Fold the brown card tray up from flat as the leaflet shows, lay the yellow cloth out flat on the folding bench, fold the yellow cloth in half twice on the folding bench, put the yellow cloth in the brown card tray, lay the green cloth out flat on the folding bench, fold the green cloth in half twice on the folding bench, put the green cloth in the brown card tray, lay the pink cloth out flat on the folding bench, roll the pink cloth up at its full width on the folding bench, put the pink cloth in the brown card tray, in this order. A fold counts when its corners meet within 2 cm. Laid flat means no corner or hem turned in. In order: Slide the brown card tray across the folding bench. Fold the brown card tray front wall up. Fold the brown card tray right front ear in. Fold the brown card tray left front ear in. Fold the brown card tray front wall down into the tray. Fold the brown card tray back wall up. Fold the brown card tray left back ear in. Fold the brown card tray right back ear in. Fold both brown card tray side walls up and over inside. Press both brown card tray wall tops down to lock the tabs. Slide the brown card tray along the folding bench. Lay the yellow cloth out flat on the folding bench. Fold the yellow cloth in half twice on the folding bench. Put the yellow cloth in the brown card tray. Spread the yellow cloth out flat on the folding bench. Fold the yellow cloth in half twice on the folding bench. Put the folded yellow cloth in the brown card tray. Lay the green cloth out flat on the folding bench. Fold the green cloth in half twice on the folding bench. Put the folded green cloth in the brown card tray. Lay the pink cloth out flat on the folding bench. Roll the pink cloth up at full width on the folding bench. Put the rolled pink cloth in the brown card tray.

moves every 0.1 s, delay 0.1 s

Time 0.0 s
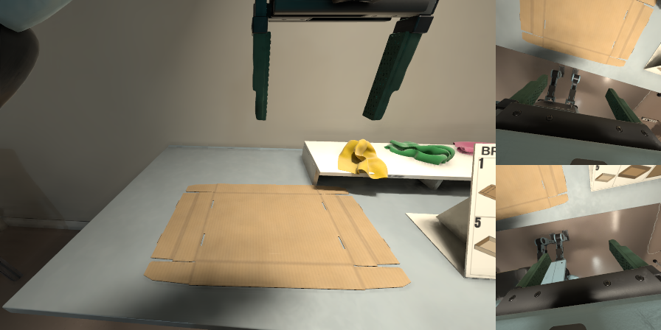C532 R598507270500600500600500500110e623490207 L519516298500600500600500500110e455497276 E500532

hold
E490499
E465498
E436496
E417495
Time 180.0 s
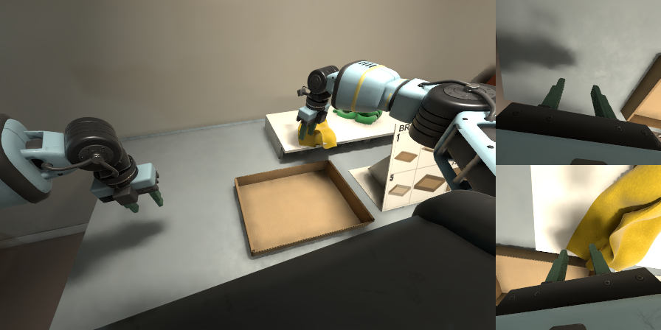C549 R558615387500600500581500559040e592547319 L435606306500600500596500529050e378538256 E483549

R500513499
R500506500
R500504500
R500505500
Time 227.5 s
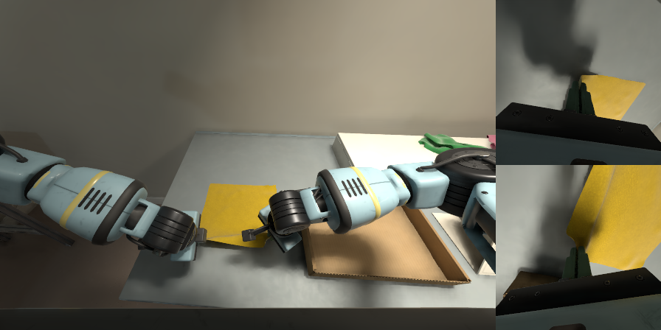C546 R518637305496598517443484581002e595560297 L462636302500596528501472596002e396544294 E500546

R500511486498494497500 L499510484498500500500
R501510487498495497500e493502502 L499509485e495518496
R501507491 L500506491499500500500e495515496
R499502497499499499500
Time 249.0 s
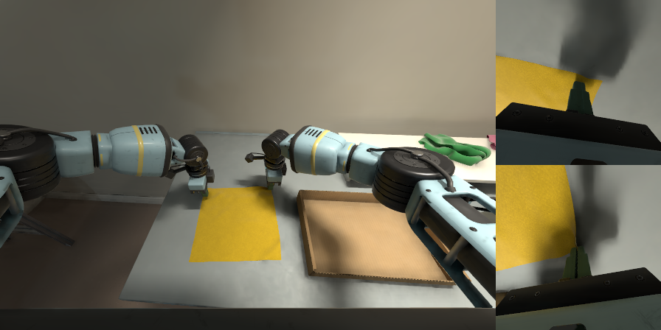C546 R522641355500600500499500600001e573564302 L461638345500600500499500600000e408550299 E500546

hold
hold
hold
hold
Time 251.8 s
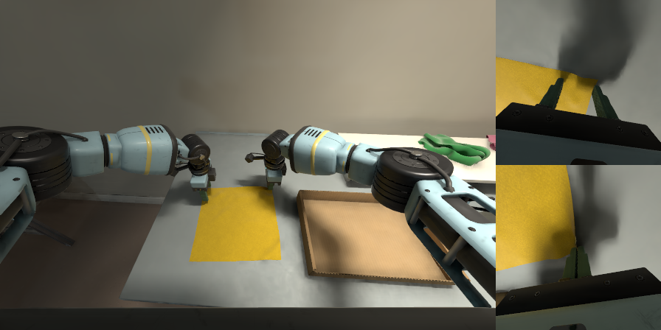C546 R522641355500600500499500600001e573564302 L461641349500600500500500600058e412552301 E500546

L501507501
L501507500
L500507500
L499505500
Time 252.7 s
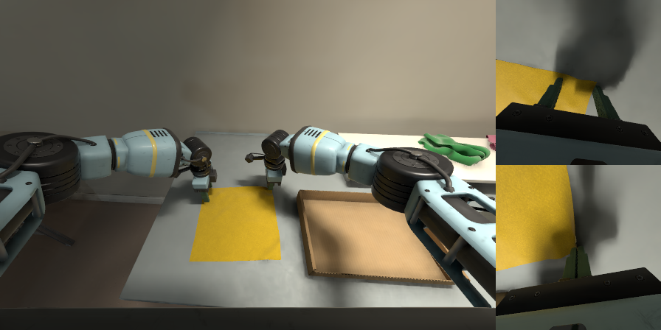C546 R522641356500600500499500600001e573564302 L461644351500600500500500600058e413555301 E500546

hold
L499502498500500500496
L499502497
L499502497500500500495
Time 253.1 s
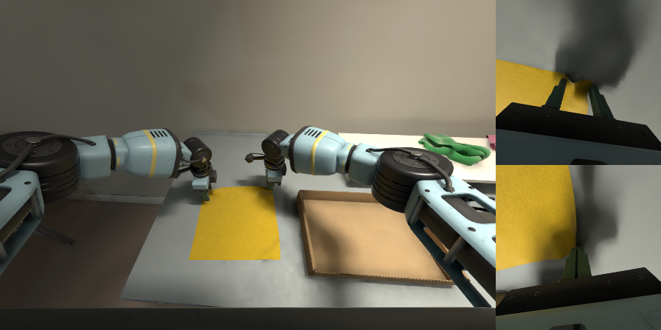C546 R522641355500600500499500600001e573564302 L461644350500600500500500600044e413554301 E500546

L499502497
L499502498500500500495
L499502497
L499502497500500500496
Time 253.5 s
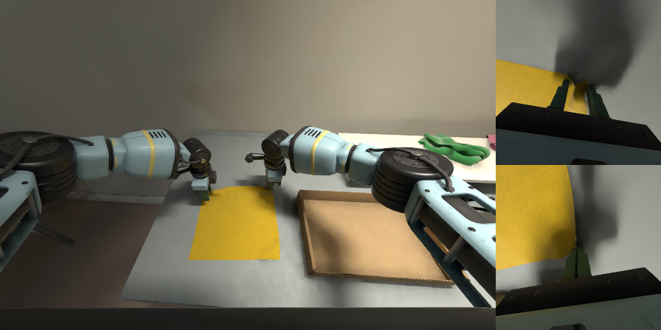C546 R522641355500600500499500600001e573564302 L461644349500600500500500600034e412554301 E500546

hold
L500502498
hold
hold
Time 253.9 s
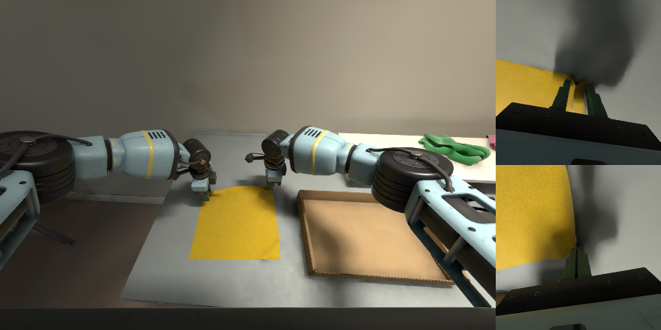C546 R522641355500600500499500600001e573564302 L461644348500600500500500600030e412554300 E500546

L499502499
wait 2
L499502498499500500494
L499502497499500500490
L500502497
L500502497500500501494
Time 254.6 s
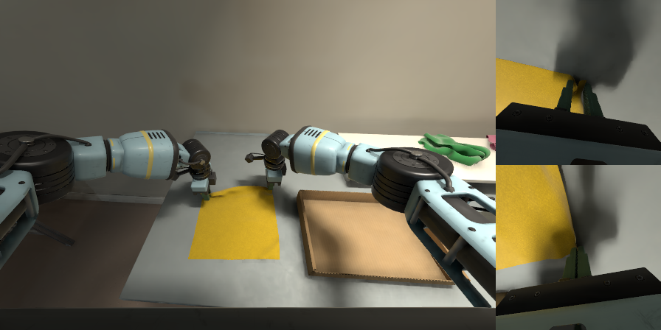C546 R522641355500600500499500600001e573564302 L461644348500600500500500600020e412554300 E500546

L500502497
L500502497500500500496
L500502496
L499502496500500500496
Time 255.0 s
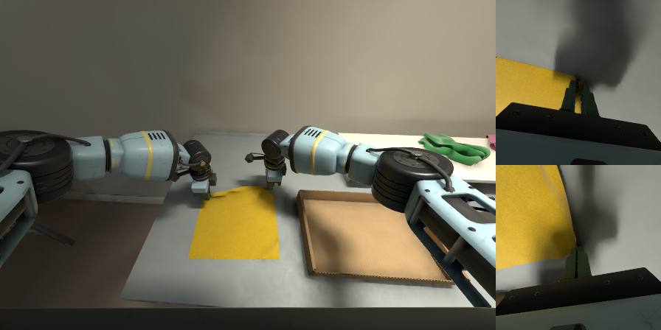C546 R522641355500600500499500600001e573564302 L462644347500600500500500600011e411554300 E500546

L499502497
L500501497499500500495
L500501497
L500502497
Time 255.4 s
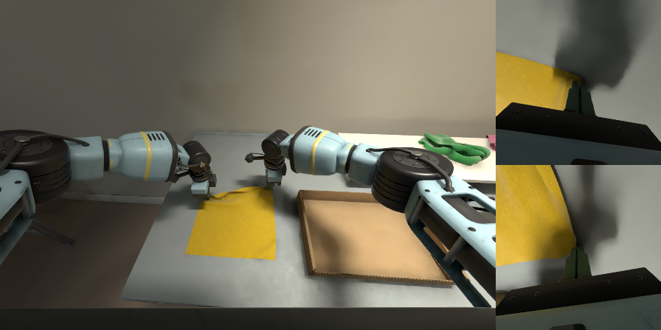C546 R522641355500600500499500600001e573564302 L462644345500600500500500600002e411553300 E500546

hold
hold
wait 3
R500491496500501500500 L498493498500501500500
R501482492500503500500 L497484498500502500500
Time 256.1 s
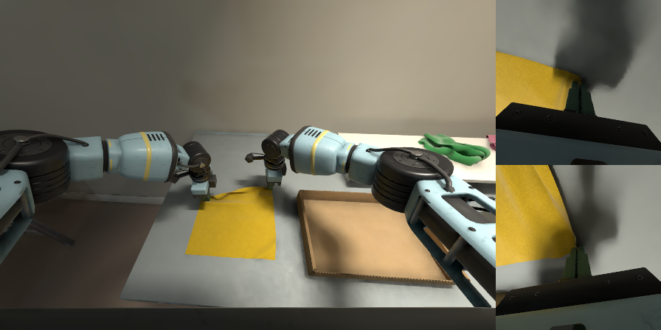C546 R522641355500600500499500600001e573564302 L462644345500600500500500600002e410553300 E500546

R501477491500503500500 L498479498500502500500
R501479490500503500500 L497480496500502500500
R500482486500503500500 L498483494500502500500
R499483481 L498485492500502500500
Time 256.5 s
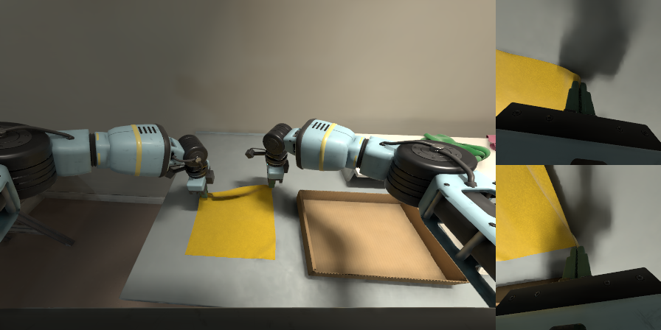C546 R522632352500600500504500600001e579559302 L461636344500600500504500600002e407548299 E500546

R498483479500501500500e514487498 L498486490
R498483480500501500500e512487499 L498486490500501500500
R498483479499502500500e511489498 L497487490500502500500
R499485480 L498488491499502500500
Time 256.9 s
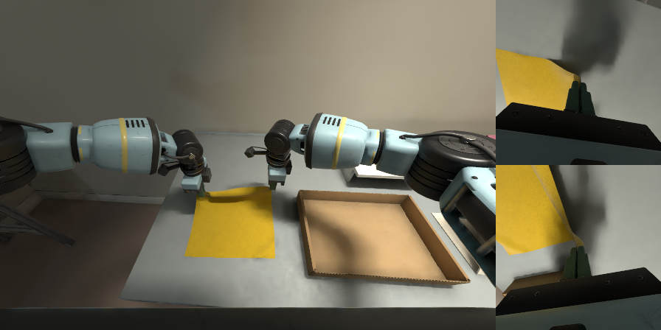C546 R522624343500600501506499600001e585554301 L460630339500600500506500600002e403544297 E500546

R500490489 L499491495
R500498496
hold
L500500500
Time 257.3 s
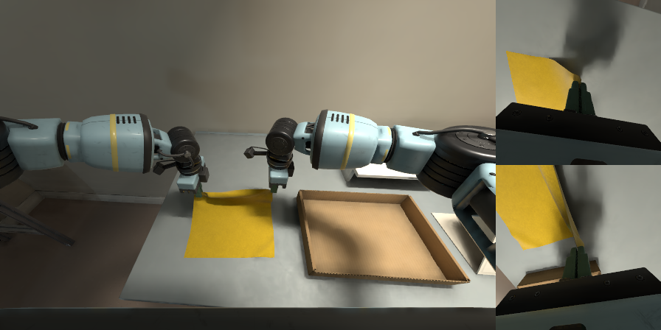C546 R521620337500600500507500600001e588552301 L459626337500600500507500600002e401542296 E500546

hold
hold
hold
hold
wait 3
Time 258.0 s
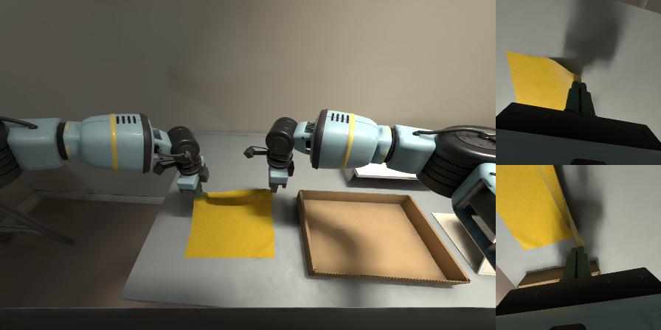C546 R521620337500600500507500600001e588551301 L459626337500600500507500600002e401542296 E500546

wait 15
R500500498501500500500 L500500499501500500500
R499498486504500500500 L500500490504499500500
R499495473507499500500 L499499480507498500500e488490493
R499494467509497500500 L498497474509498500500
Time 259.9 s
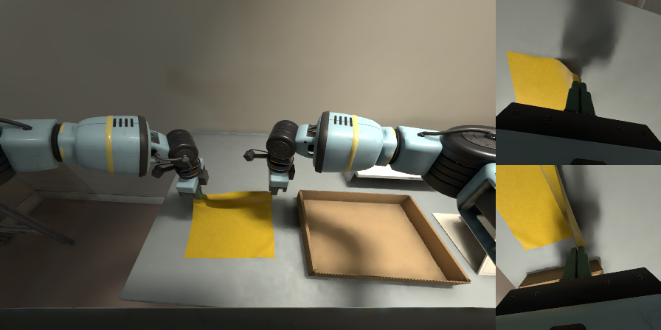C546 R521620333500600504507496600001e590551300 L459626334500600504506496600002e399541295 E500546

R500497467509497500500 L498497473509498500500
R500503469507499500500 L499502477507499500500
R499509472506499500500e504501499 L500506481506499500500
R500512474506499499500 L500508483506499500500
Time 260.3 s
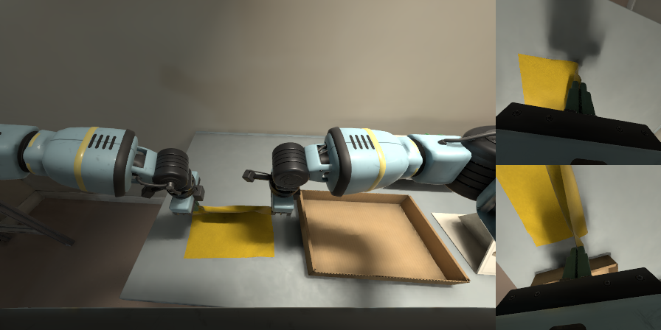C546 R521620319500599517504483599001e596550298 L459626323500599516504484599002e394538292 E500546

R500512474506499499500 L499508483506499500500
R499511474505499500500 L499507484506499500500e497503498
R500512474505499500500 L500508484506499500500e498505499
R501514479504500500500 L500509487505500500500e498507499
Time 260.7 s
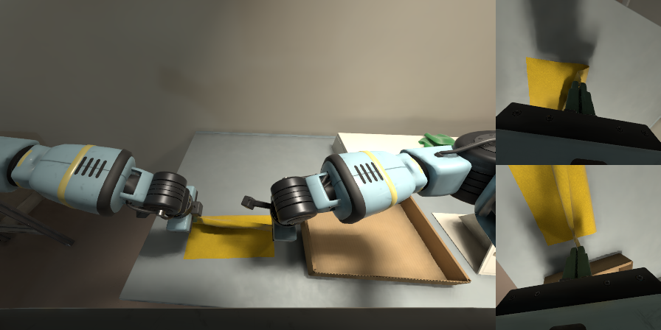C546 R521625308500597526503474597001e596552298 L458629316500597526503474597002e391540291 E500546

R501517484503500500500 L499510489504500500500e499509500
R501517487502499499500 L499510491503499500500
R501517487502499499500 L499512491503499500500
R500516487 L500510492504500500500
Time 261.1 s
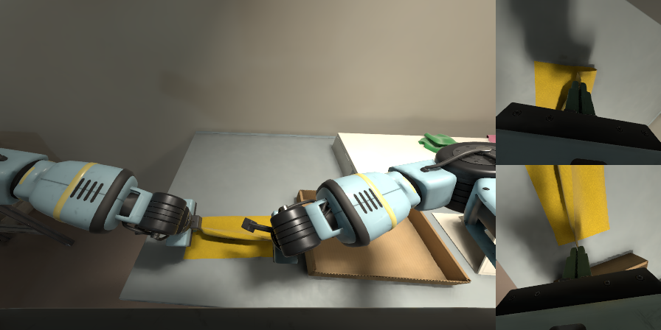C546 R521632300500595530502470595001e594557298 L458634311500595531502469595002e391544291 E500546

R500516487502500500500 L500511491503500500500
R501516486503499500500 L499510491503499500500
R500515486 L499510491503499500500
R500509491501500499500 L500506495
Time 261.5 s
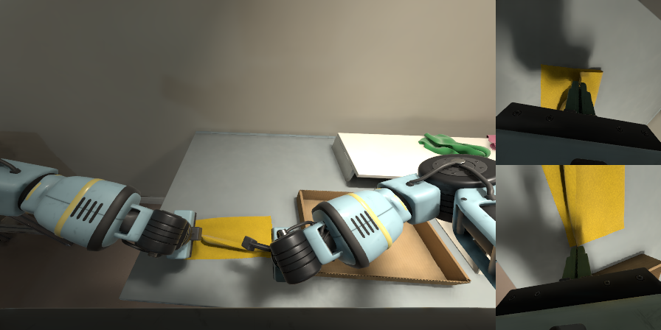C546 R521639294500594533501467594001e592564297 L458638307500593536501464593002e391549291 E500546

L499502499501500500500
R501500500
hold
hold
R501499499498500500514 L500499497496499500514
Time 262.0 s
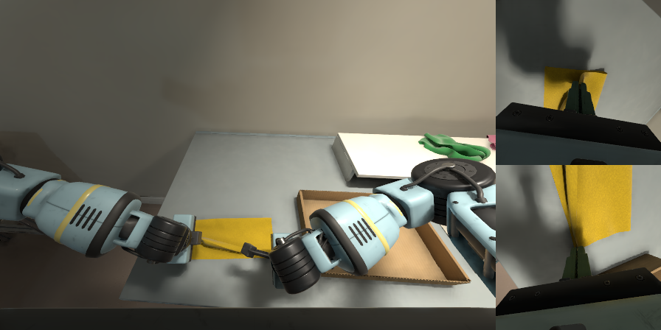C546 R521640293500594534501466594001e591566297 L458640306500593537501463593002e391551291 E500546

R501499499496500500512 L499498494491499500531
R501498499496500500500 L500496493489500500500
R500498499496500500507 L500497492489500500528e502488501
R500498499495500500500 L500497492489500500500
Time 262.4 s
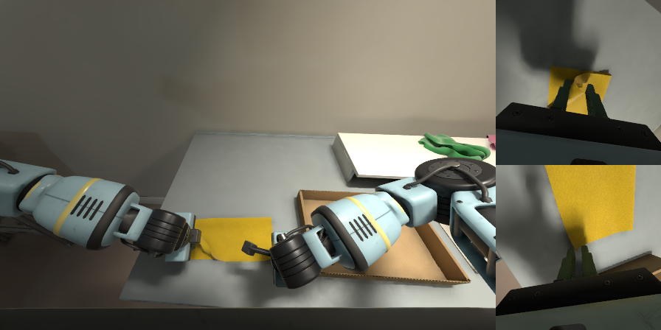C546 R521640292500595530501470595013e592566297 L458639304500596527500473596033e391549290 E500546

R501498499495500500508 L500496492490500500504
R503492498493500500500 L498493493491500500500
R505484497490500500503 L497489494493500500500
R507481498489500500500 L497488495494500500500
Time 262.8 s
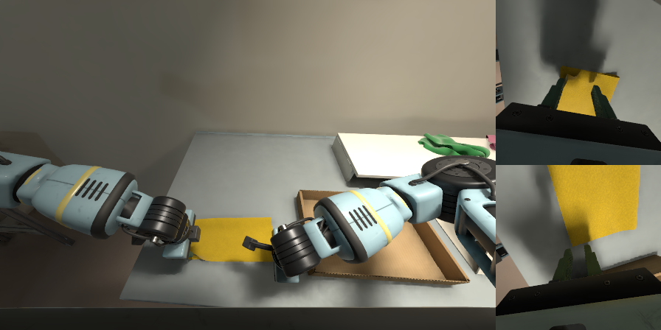C546 R522638292500598522501478598023e594563297 L458637300500599512500488599051e391545290 E500546

R507481498490500500504 L497488495494500501504
R507481498490500501500e512483498 L496487495494500501500
R506482498490500501500 L496488495494500500500
R504488498493500500500 L498493497
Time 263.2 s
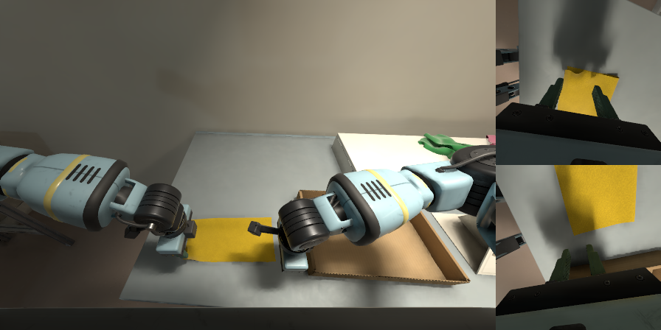C546 R525630291500600506501494600030e600556296 L456631298499600503500497600055e388541289 E500546

R501495500 L499497500
hold
L500500500
hold
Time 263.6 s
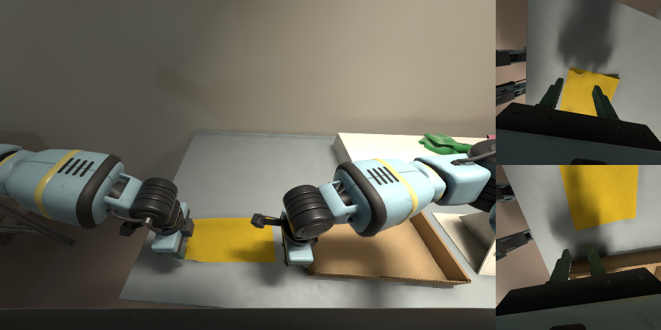C546 R526626290500600500501501600030e601554295 L456629297500600500500500600055e387539288 E500546

hold
R508498502500508500503 L501501502500508500500e503496501
R515496505500516500506 L501502504500516500504e504495502
R517495506500518500500 L502502504500519500500
R517495505500518500503 L502504503499519500500
